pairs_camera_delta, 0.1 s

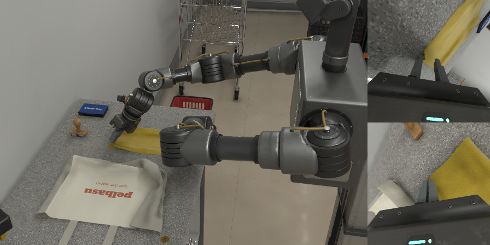R -268 61 1738, -55 68 49, 55 -14 82, 3. L -4 100 1692, -35 27 90, -38 -92 12, 28. Camera 1969, -1 -83 -56

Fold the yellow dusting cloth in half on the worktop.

R: position x=-1 y=+0 z=+1 grip=+3 | L: position x=-1 y=-2 z=+1 rotation rx=+0.0 ry=+0.1 rz=-0.1
